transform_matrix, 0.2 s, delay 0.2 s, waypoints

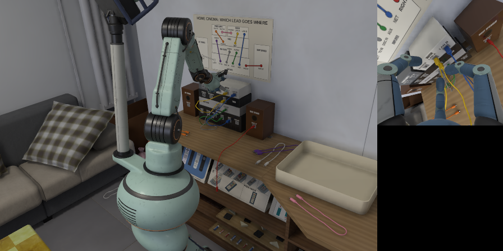R 565 191 299, 80 6 -60, -57 -25 -78, 41, tips 0 -47 140, 16 10 133, -16 10 132. Base. Camera -715 -866 923, 61 65 -45, 70 -71 -7
matrix: 0.200 -0.568 0.798 0.565 -0.966 -0.251 0.063 0.191 0.165 -0.784 -0.599 0.299; gripper: 0.041; thumb: 0.000 -0.047 0.140; index: 0.016 0.010 0.133; middle: -0.016 0.010 0.132
base: 0.000 0.000 0.000

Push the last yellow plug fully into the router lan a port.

matrix: 0.026 -0.573 0.819 0.588 -1.000 -0.024 0.015 0.218 0.011 -0.819 -0.574 0.276; index: 0.017 0.010 0.133; middle: -0.017 0.010 0.132
